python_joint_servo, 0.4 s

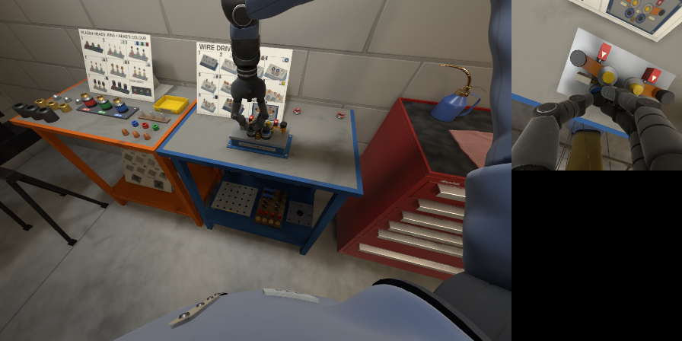R joints 124 20 -119 110 -66 23 -94, 706 -30 110, 3 -3 -100, 1 -100 3, 11, tips 0 -16 176, 15 17 178, -15 17 178. Torso joints 605. Base. Camera 132 -9 536, 63 -4 -77, -7 -100 0
arm.servo_j([2.162, 0.344, -2.074, 1.918, -1.147, 0.393, -1.636])
arm.gripper.move(0.011)
arm.move_thumb(0.000, -0.016, 0.176)
arm.move_index(0.015, 0.017, 0.178)
arm.move_middle(-0.015, 0.017, 0.178)
torso.move(0.605)
base.move(0.000, 0.000, 0.000)

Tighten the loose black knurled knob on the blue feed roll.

arm.servo_j([2.129, 0.373, -2.030, 1.900, -1.183, 0.408, -1.312])
arm.gripper.move(0.000)
arm.move_thumb(0.000, -0.007, 0.172)
arm.move_index(0.015, 0.010, 0.176)
arm.move_middle(-0.015, 0.008, 0.175)
